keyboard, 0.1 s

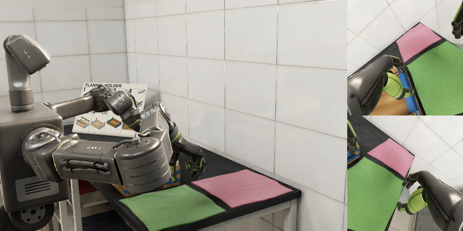R 19 417 1080, -5 100 6, 88 2 47, 50, tips 15 15 124, 24 79 126, 6 80 125, -10 40 66, -21 39 59. L -74 416 1251, 2 100 -7, -88 -1 -47, 50, tips 15 -14 124, 24 -79 125, 6 -79 125, -10 -40 66, -21 -39 59. Base. Camera 549, -1 21 98, 100 3 0

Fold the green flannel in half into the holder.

R> f14 s1 q1 x1 L> d1 f14 s2 e1
